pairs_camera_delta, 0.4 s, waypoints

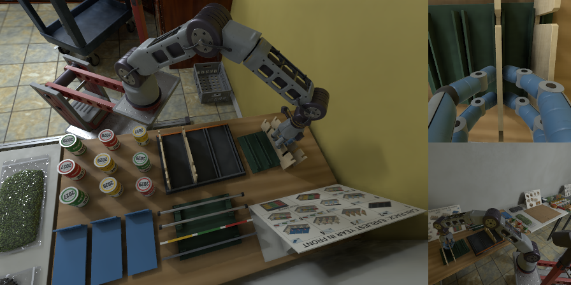R 277 -3 813, -12 46 88, 93 -24 26, 4, tips 18 -9 147, 18 10 148, -18 10 147, -18 -9 147. Base. Camera 1561, 12 -46 -88

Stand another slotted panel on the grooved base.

position x=+3 y=-12 z=-22 grip=-4 thumb thumb_x=+0 thumb_y=+29 thumb_z=-18 index index_x=+0 index_y=-39 index_z=-28 middle middle_x=+0 middle_y=-37 middle_z=-26 ring ring_x=+0 ring_y=+38 ring_z=-27 | base forward=+0 left=+0 turn_left=+0.0
